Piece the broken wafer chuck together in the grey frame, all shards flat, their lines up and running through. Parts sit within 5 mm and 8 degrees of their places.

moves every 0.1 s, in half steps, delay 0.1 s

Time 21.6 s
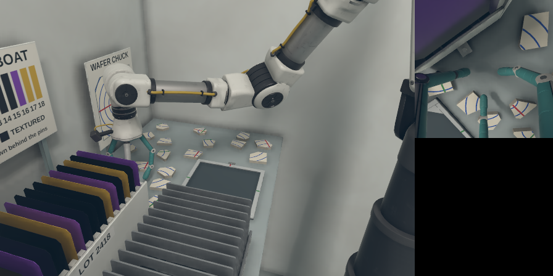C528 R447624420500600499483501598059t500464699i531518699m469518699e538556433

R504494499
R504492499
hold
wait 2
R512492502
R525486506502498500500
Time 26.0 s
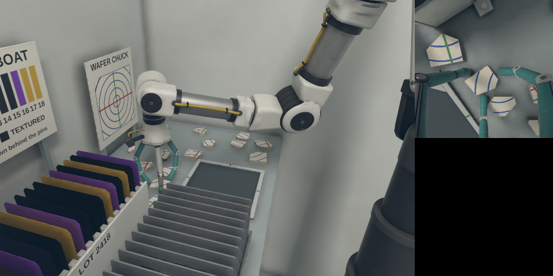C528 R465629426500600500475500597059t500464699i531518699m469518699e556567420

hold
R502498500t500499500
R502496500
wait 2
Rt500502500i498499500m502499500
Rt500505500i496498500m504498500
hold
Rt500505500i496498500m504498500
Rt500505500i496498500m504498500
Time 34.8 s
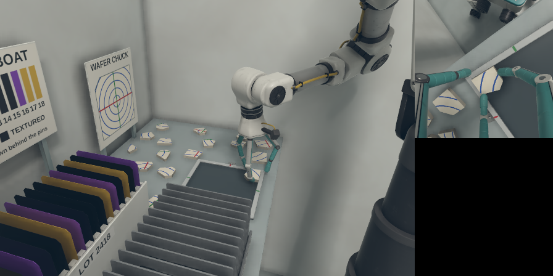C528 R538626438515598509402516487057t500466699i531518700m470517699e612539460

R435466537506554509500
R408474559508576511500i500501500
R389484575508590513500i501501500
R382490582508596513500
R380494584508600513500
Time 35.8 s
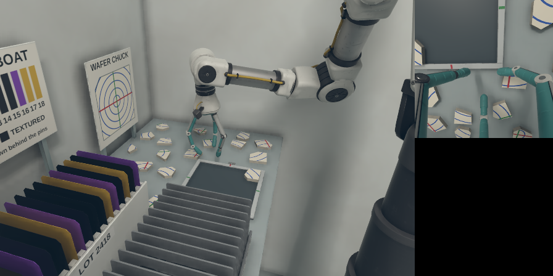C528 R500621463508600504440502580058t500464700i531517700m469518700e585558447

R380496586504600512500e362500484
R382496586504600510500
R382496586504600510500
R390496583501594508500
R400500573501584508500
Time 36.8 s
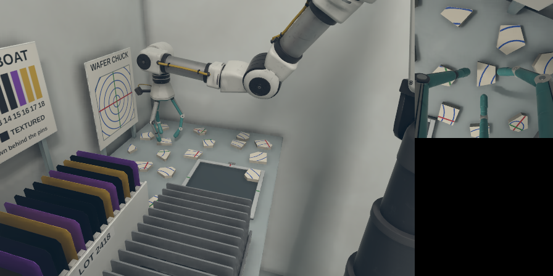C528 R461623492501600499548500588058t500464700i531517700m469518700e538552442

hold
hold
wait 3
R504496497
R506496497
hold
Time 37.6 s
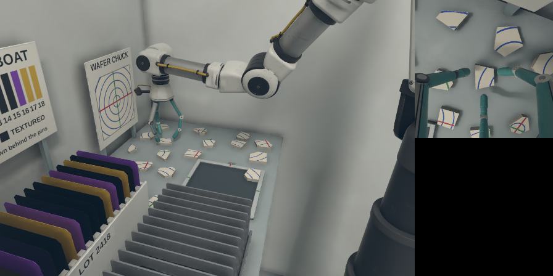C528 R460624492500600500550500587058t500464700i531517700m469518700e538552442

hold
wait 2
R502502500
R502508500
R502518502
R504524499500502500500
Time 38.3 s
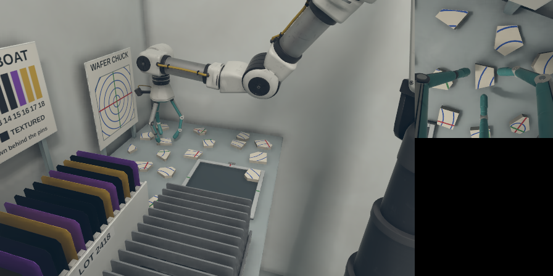C528 R460625492500600500550500587058t500464700i531517700m469518700e538552442

R504522499
R504516497
hold
R502502498
hold
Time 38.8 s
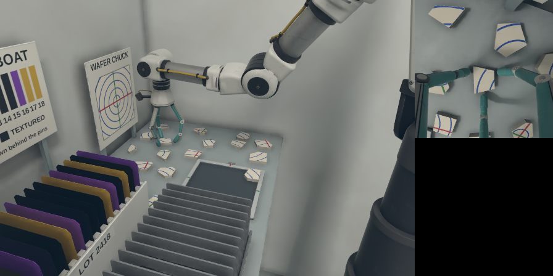C528 R461629492500600500551500586058t500464700i531517700m469518700e537552441

hold
hold
Rt500504500i497499500m503498500
Rt500506500i495498500m505497500
Rt500506500i495498500m505497500
Rt500506500i495497500m505497500
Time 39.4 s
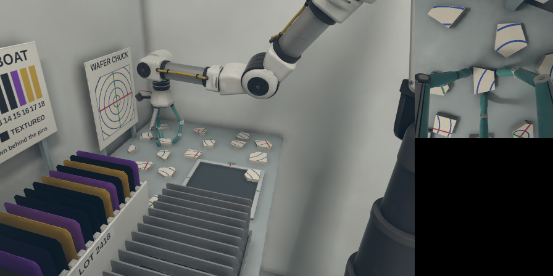C528 R460629492500600500551500586054t500467700i529517700m471517700e537552441

Rt500506500i495497500m505497500
Rt500501500m505497500
Rt500505498i495497498m506496498
Rt500510497i488493496m512493496
Rt500516496i482489494m517490494
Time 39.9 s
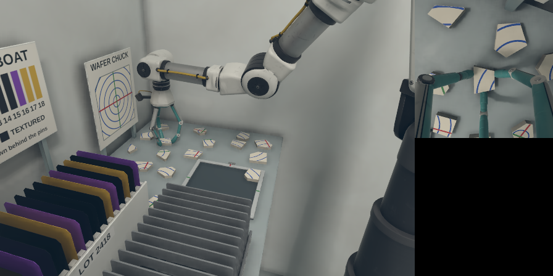C528 R460629493500600500551500586042t500473700i524514700m476513700e537552441

Ri482488494m517491494
R504494497t500514496
R504480497500498502500
R507466495500492502500i483487494m515491495
R525452480500464500500e535506517
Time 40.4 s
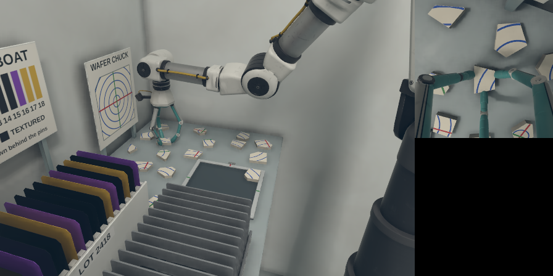C528 R460629492500600500551500586039t500475699i523515699m479513699e538552441

R546448460500434500500e566516522
R568458442500406500500e597522525
R584472428498392500500e614522526
R590486421498386498500
R592494420498382498500
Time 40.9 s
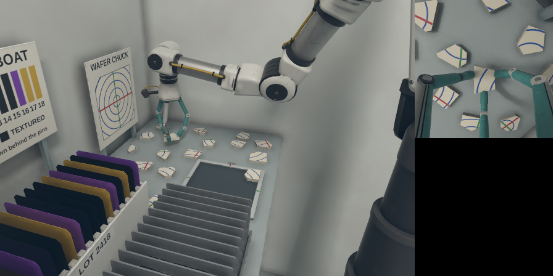C528 R469621485499600500510500600039t500475699i523514699m479513699e552556444

R594496420498382498500
R594498420498380498500
R594496420498382498500
R592498420498382498500
R592498418498382498500
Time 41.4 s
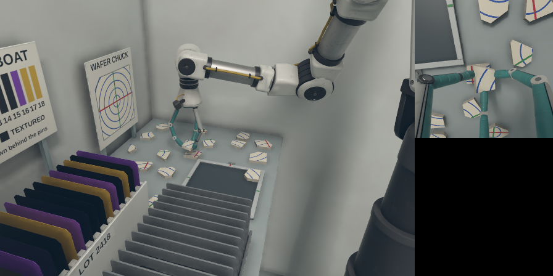C528 R487620470500600500434500575039t500475699i523514699m479513699e577556450

R592498418498382498500
R594498418498382498500i483486494e590436558
R594498418498382498500
R592498420498382500500
R590500421498386498500
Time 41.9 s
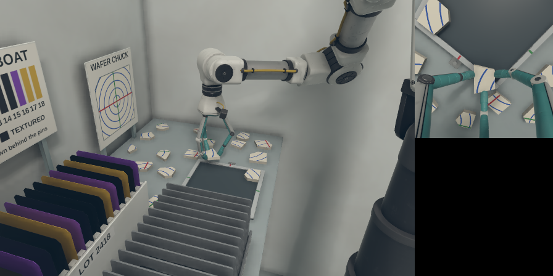C528 R505620454500600500400500504039t500475699i524514699m479513699e596546460

R582504428498396498500
R567508440498412498500
R546514458498434500500
R526518475498456500500
R512514488498476500500
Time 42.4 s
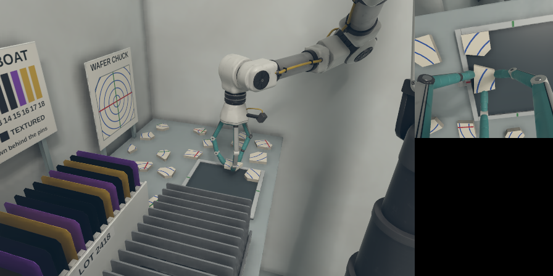C528 R520622441501600500420501440039t500475699i524514699m479513699e605533469

hold
hold
hold
hold
hold
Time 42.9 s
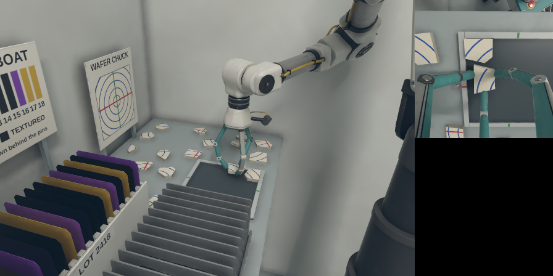C528 R522624440501600499427500432039t500475699i524514699m479513699e605531470

hold
Rm514492496
R498498498
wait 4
R498504498502498500500
R496510499t501513496m513491496
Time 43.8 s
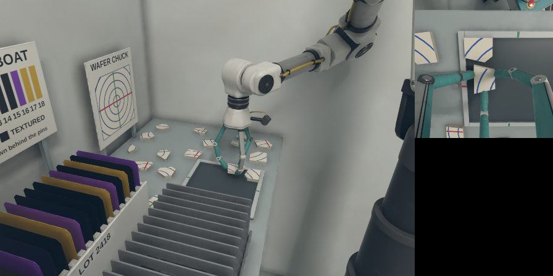C528 R521624440501600499427500432039t500475699i524514699m479513699e605531470

R496516499
R497520496
R499520496500498502500t501514497i482486493m513492496
R500516498
hold
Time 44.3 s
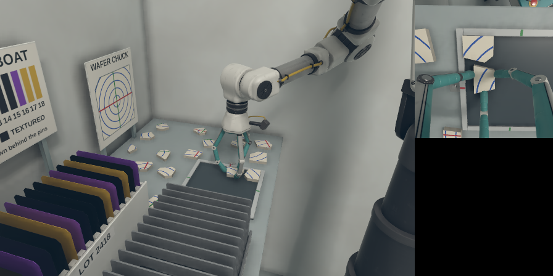C528 R520628440500600500428500431039t500474699i523514699m479513699e604533470

hold
hold
Rt501514496i484486494m512493496
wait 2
Rt500507499i492493498m506496499
Rt500500501i499500500m500499500
Rt500499500i501500500m499500500
Rt500499500i501501500m499501500
Rt500498500i502501500m499501500
Rt500498500i502501500m498501500
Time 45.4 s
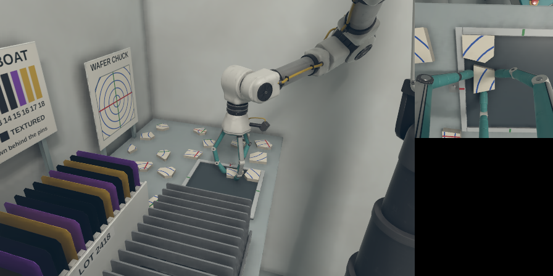C528 R520628440500600500428500431045t500471700i526515699m476514699e604533469

Rt500496500i504502500m496502500
Ri503501500
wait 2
R500498498506506497500
R501494496515518492500t500501500
R501490496522528486500m501500500
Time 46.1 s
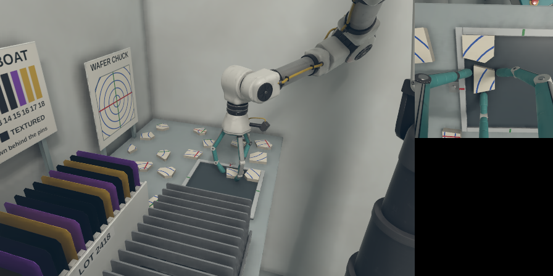C528 R520628440500600501427500431052t500468700i529517699m473515699e604533469

R501488496526534484500
R502488498524530486500t500499500i499500500m499501500
R504492501517520491500
R511494506
R520496511
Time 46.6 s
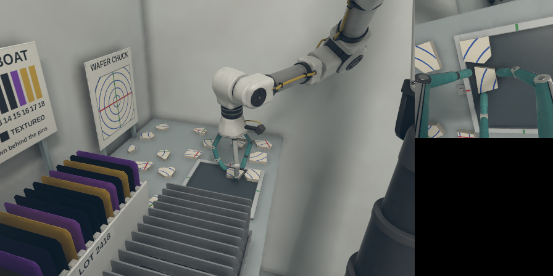C528 R522627441510599514417516447052t500468700i528517699m472516699e597540465

R525496514
R525498516
R520498513
R516498510
R511498504
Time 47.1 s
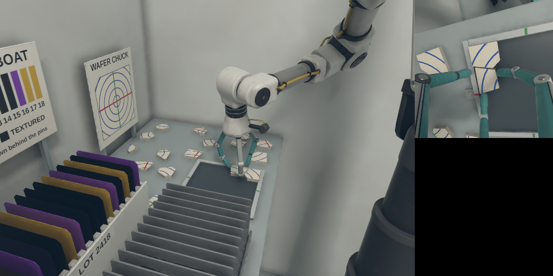C528 R526627444511598515416517449052t500467700i528517699m472516699e601538466

hold
Ri500499500
hold
hold
R498486498500512500500t500498500i502499500m498500500
R494474501501526504500m497500500
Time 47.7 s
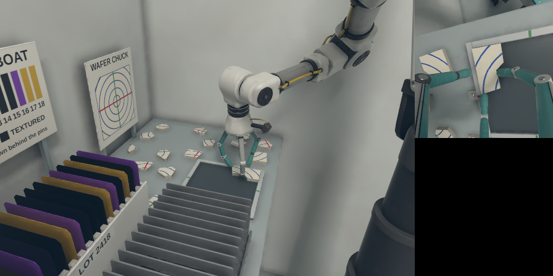C528 R527626444511598515416517449053t500467700i529518699m472517699e602537467

R482466515504556510500t500498500i502500500
R473466531505584515500m499500500
R468476550507606517500i500501500
R467484560505618519500
R468492566505622519500
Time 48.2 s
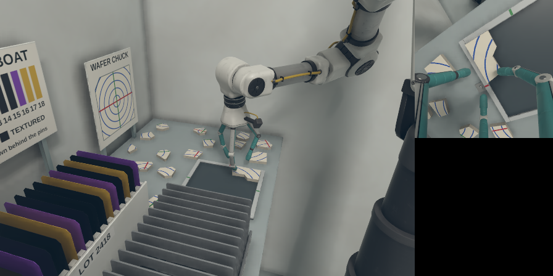C528 R524622447510599513403513478057t500465700i531517699m469517699e605543460

R468496568505624517500
R468496568505626515500
R468498568505626515500
R468498568504626514500
R468498568504624514500
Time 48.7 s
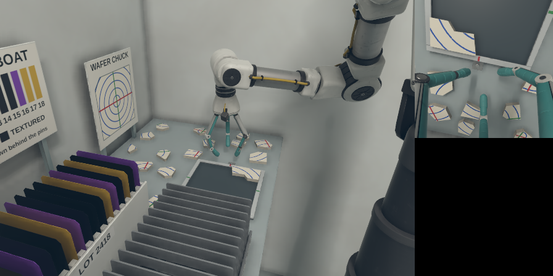C528 R516621462507599507424500565057t500465700i531518699m469517699e602556443

R468498568502624512500
R468498566502626512500
R468498566502626510500
R468498566502626510500e400522459
R468500568499624508500e396514470
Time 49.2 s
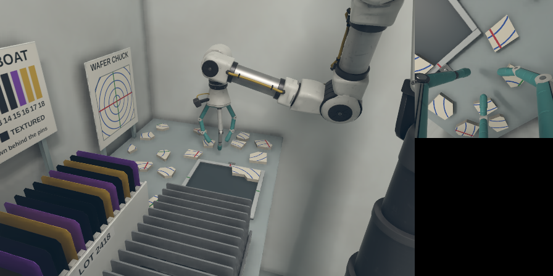C528 R509621476503600504501496600057t500465700i531518699m469517699e586566430

R468502566499622508500e395506478
R471504559499612506500e400500484
R475508549499598504500e413496490
R485510533498574502500
R493514517500552502500
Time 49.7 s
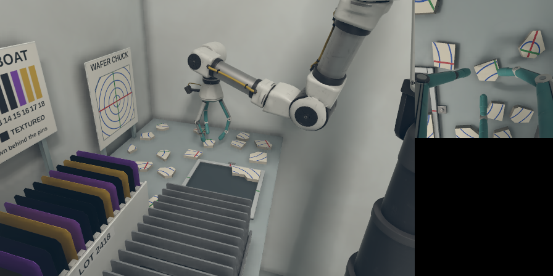C528 R503622488500600500573500568057t500465700i531518699m469517699e566567424

hold
hold
hold
R504498499500502500500
hold
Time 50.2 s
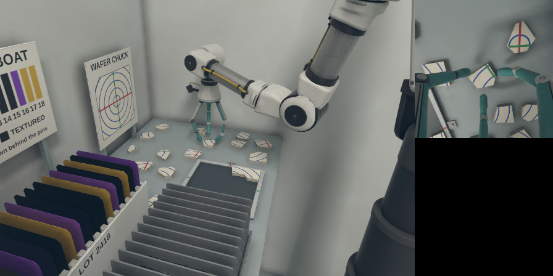C528 R501624491499600500587500550057t500465700i531518699m469517699e562567423

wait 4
R504496499
hold
hold
R504502497
R502510498
R502520498
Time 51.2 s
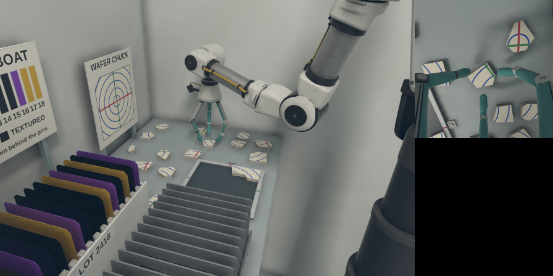C528 R502624491500600500587500549057t500465700i531518699m469517699e562567423

R502524498
R502522498
R502516498
R502508498
hold
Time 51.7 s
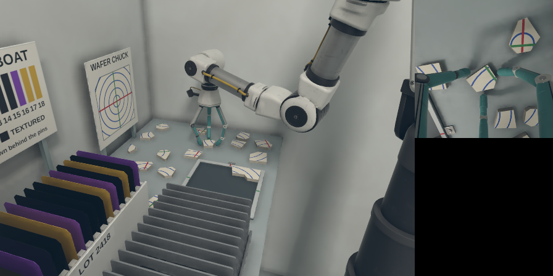C528 R502628491500600500587500549057t500465700i531518699m469517699e562568422

hold
hold
Rt500503500i498499500m502499500
Rt500505500i496498500m504498500
Rt500505500i496498500m504498500
Rt500505500i496497500m504498500
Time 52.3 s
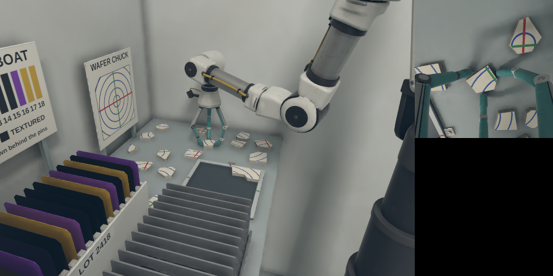C528 R502629491500600500587500549051t500469700i528516699m472516699e562568422

Rt500505500i496497500m504498500
Rt500505500i496497500m504498500
Rt500501500i499500500m500501500
Rt500505498i493496498m507496498
Rt500510497i487492496m513492496
Rt500514496i482489494m518489494
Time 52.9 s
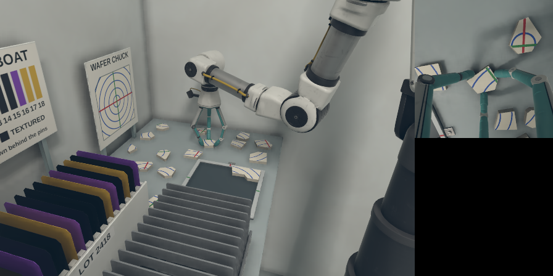C528 R502629491500600500587500549043t500474699i525514700m475515699e562568422

R502494498i483490495
R504480497500496500500i483491495
R505464493500488500500m517489495
R513452469500458500500
R525452441500424500500e566504508
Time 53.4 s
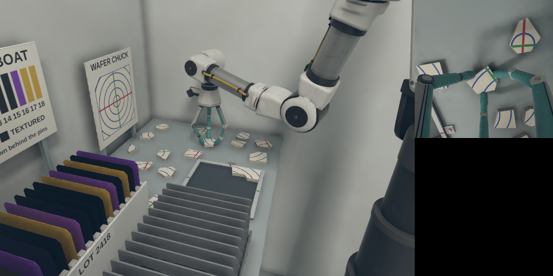C528 R502627490500600500586500551040t500475699i523513699m476514699e562568422

R535464413500396500500e598506506
R542478398500382500500e617502507
R545490389500376500500e621496509
R545494387498374500500e620486515
R544498385498374498500e615478524
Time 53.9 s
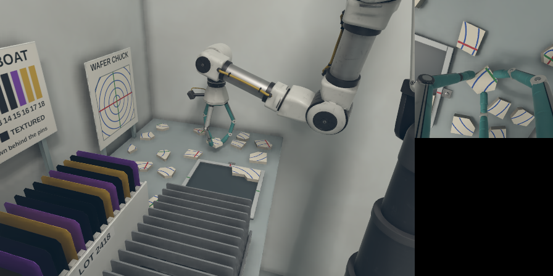C528 R508621476500600501538499593040t500475699i523513699m476514699e581569422

R544498385498374498500e611470533
R545498387498374498500e604464542
R545498387498374498500e597456549
R545498387498374498500e586450557
R545498387496374499500e575446565
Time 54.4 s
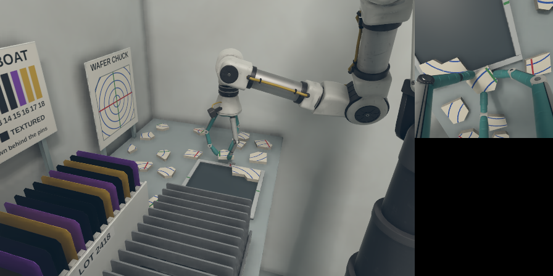C528 R516620454500600501453499588040t500475699i523513699m476514699e603563428

R545500387496374499500e562442571
R545500389496378499500e547442576
R540504398498388500500
R535508413498404500500i483492495m517488495
R525516439498426500500
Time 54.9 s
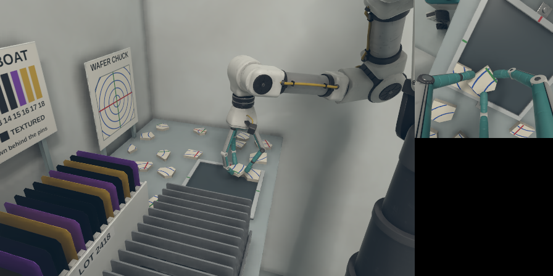C528 R524621432500600501403500523040t500475699i523513699m476514699e615552441

R516520463498450498500
R507514483498472498500
R503508491
hold
hold
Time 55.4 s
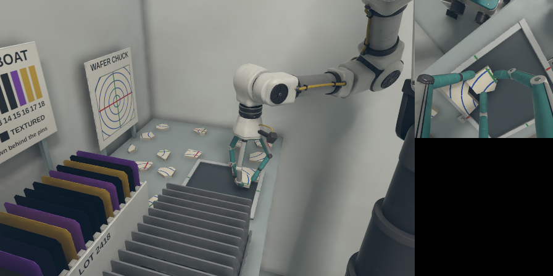C528 R527624424500600500401500488040t500475699i522514699m475513699e615548448

Ri485491495m519489494
hold
hold
hold
R500498498
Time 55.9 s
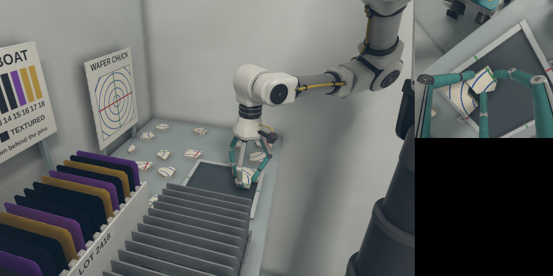C528 R527624424500600499401500488040t500475699i522513699m475514699e615548448

R498500498
hold
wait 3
R499502496
R497506494
R497512492502500502500
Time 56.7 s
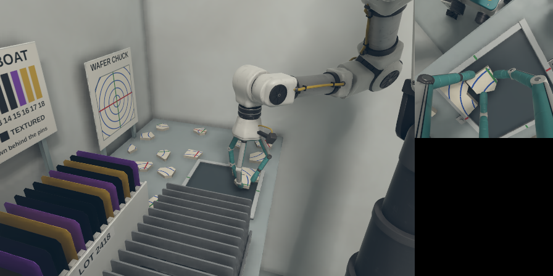C528 R527625424500600499401500488040t500475699i522513699m475514699e615548448

R497516494
R499516496
R499512496
hold
R500502498
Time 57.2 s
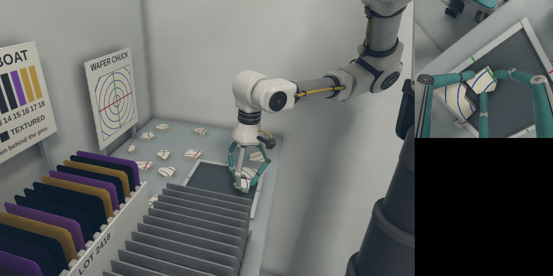C528 R527628424500600500401500488040t500475699i522513699m475514699e615549447

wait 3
Rt500506499i492495498m509494498
Rt500501500i500500501m500500501
Rt500499500i501501500m499500500
Rt500499500i501501500m499501500
Rt500498499i501501499m499501499
Rt500497500i502501500m498501500
Rt500495500i504502500m497502500
Rm498501500
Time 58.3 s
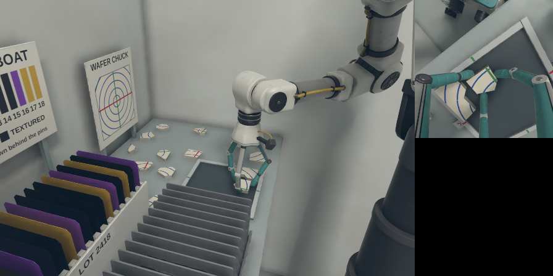C528 R527628424500600500401500488047t500471699i525515699m473515699e615549447

Rt500497500i503501500
hold
R500498498501496494500
R500496498503492483500
R498494498504486473500
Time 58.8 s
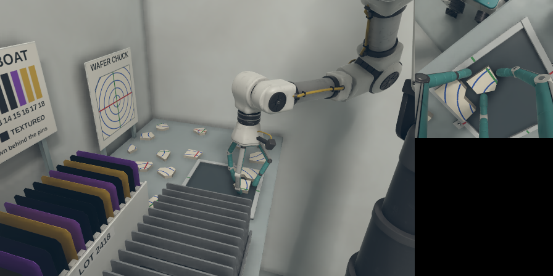C528 R527628424501600501401501487054t500467699i529517699m471517699e614549447

R498492498505484467500
R500492502505484469500
R506494501
R515496504
R523498504
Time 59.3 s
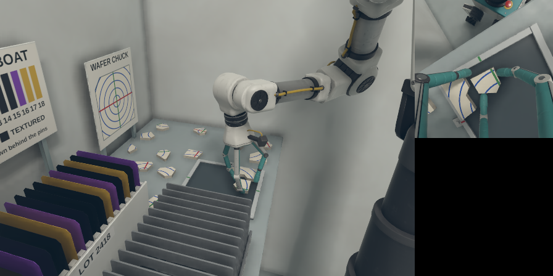C528 R528627424519598504404519478054t500467699i529517699m471517699e601552450

R529498505
R529498505
R525498506
R519498503
R512498502
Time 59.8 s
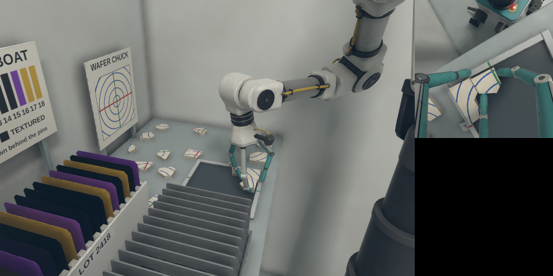C528 R533627426520598504405520478054t500467699i529517699m471517699e605550451

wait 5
R502498498
hold
hold
R496484499500498500500t500494500i504501500m495503500
R484470499500496502500i505502500
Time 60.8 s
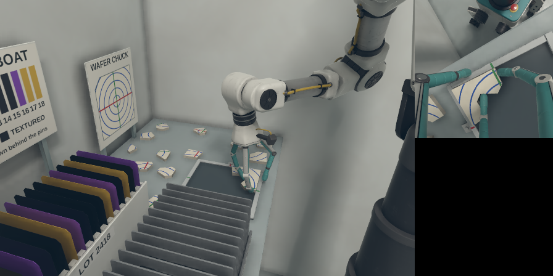C528 R534627426520598504405520478055t500466699i530518699m470517699e606549451

R448462506497490505500
R413464516495482507500i501501500m499501500e426490544
R385474527493476509500e398480561
R368484534493472509500e388478559
R362492537494472511500
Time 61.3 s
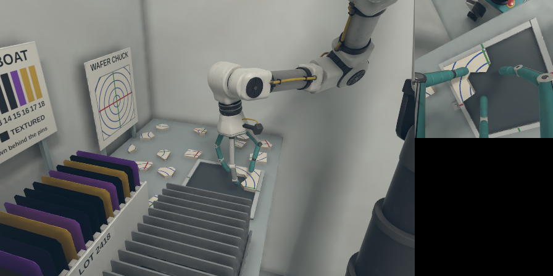C528 R520621429515599504407516468065t500461699i534519699m466520699e597548457

R360494535494472511500
R360496535494472511500
R360496535494472513500
R360496537496472513500
R366496536496472513500
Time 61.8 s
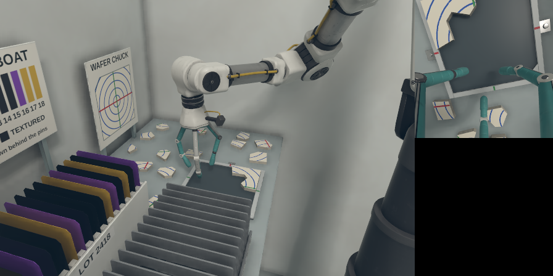C528 R492621436508600502414508450065t500461699i534519699m466520699e575546463

R378500532496474513500
R395504527498478511500
R428510518497484509500
R457514511499490506500
R483512505
